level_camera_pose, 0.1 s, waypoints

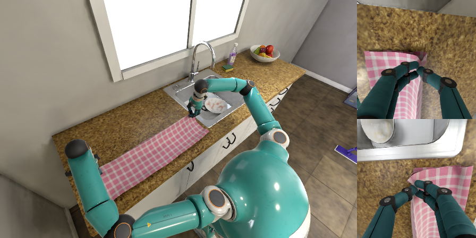R 117 730 703, -10 99 11, 63 14 -76, 0, tips 0 -6 146, 12 4 146, -12 3 147. L -342 728 321, -9 99 12, -62 -15 77, 0, tips 0 9 144, 12 -3 146, -12 -2 146. Camera 1722, 4 74 67, 100 -5 0
R529683426490599511563514424000t500500500i500500500m500500500 L415682330491599512438485577000t500500500i500500500m500500500

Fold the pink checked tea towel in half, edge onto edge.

R525688431494600507564509423000t500530481i500478488m500476487 L410688335495600508437490577000t500473483i500521488m500522487
